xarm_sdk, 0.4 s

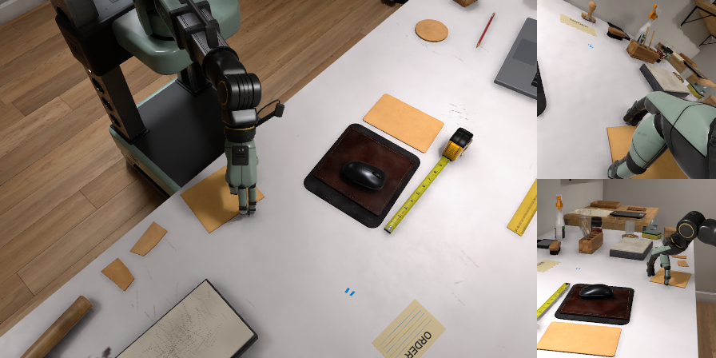R 627 -258 14, 0 0 -100, 67 -74 0, 72, tips 16 5 125, 24 91 126, 6 92 125, -10 40 60. Camera 992 -570 844, -36 38 -85, 73 69 -1
arm.set_servo_cartesian([627.1, -258.1, 14.5, 179.9, 0.0, 42.3])
arm.set_gripper_position(638)
arm.move_thumb(15.5, 4.7, 125.2)
arm.move_index(23.6, 91.5, 125.8)
arm.move_middle(6.2, 92.0, 125.0)
arm.move_ring(-9.8, 40.3, 60.3)

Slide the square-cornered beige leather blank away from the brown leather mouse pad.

arm.set_servo_cartesian([642.9, -240.6, 69.9, 179.9, 0.0, 40.7])
arm.set_gripper_position(774)
arm.move_thumb(15.2, -4.8, 124.3)
arm.move_index(23.6, 98.6, 125.5)
arm.move_middle(6.2, 97.7, 125.0)
arm.move_ring(-9.8, 40.2, 66.6)
